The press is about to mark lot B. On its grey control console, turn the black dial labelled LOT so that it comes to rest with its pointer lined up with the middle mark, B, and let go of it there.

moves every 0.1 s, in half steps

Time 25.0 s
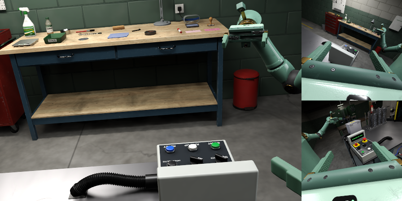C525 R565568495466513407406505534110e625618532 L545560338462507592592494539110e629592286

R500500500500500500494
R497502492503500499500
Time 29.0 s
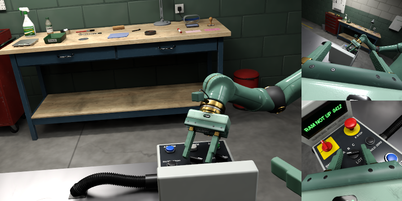C525 R517622421461562431413500549052e592618495 L545560338462507592592494539110e629592286

R500498500499500502460
R500498500499500502460
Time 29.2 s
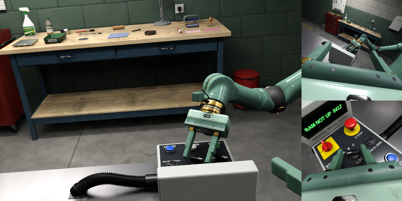C525 R517622421461561431413500549037e592618495 L545560338462507592592494539110e629592286

R503498499500500500463
hold
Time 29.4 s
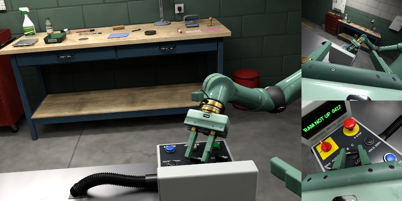C525 R517622421460561432413500550035e592618495 L544560338462507592592494539110e629592286

hold
R505498498500506500500
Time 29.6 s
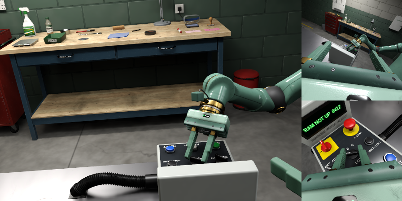C525 R517622421460561432413500550035e592618495 L544560338462507592592494539110e629592286

R503498499500512500500e504502506
R503498499500522500500e504502511
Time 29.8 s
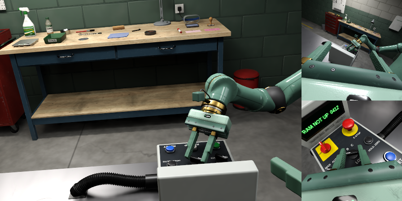C525 R517622421457561434416500555035e593618495 L545560338462507592592494539110e629592286

R503498499500532500500e506502511
R502498501500538500500e502498514
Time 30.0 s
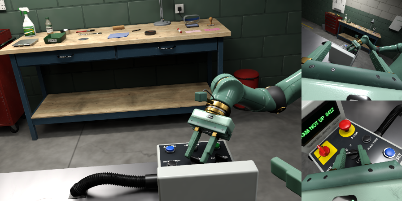C525 R516622421448562441425500566035e593618496 L544560338462507592592494539110e629592286

R503496499499536502500e492478527
R503496497501532503500e470440550
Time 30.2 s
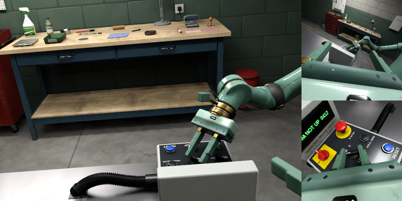C525 R516622421441561448434501575035e593617499 L545560338462507592592494539110e629592286

R503494497501530503500e450392565
R504494495501526503500e437350561
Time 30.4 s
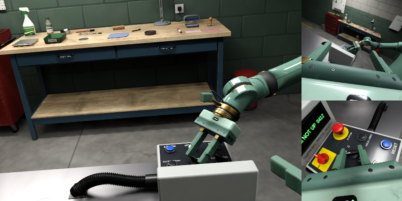C525 R516622421436561454443501582034e588607505 L545560339462507592592494539110e629592286

R504494495501524503500e436326534 L502500496
R503494497502522501500e442310502
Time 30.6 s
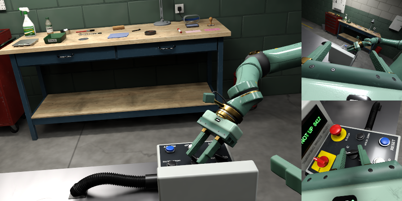C525 R516623421432561460450502587034e582590510 L545560339462507592592494539110e629592286

R503492497504522502500e453300463
R502492501504528502500e467304423
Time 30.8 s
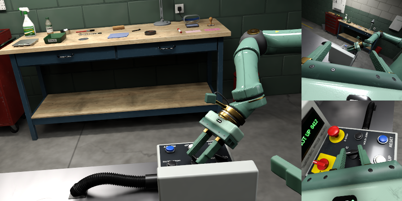C525 R516623421429561466458502591034e577571507 L545560339462507592592494539110e629592286

R500490504504534502500e481358412
R498490504504538502500e489422423
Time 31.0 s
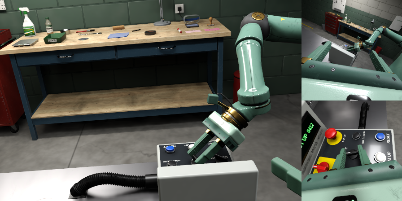C525 R516623422425562476471502596034e574556498 L545560338462507592592493539110e629592286

R499488502504538502500e491464432
R499488502501534503500e494480442 L502498501
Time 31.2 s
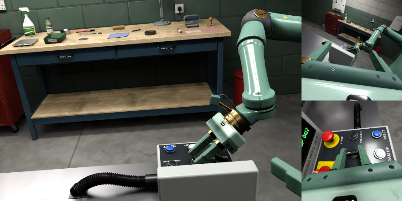C525 R516623422423562487484501599035e573552492 L544560338462507592592493539110e629592286

R499488502501532503500e496486452 L503498499
R499488502501524503500
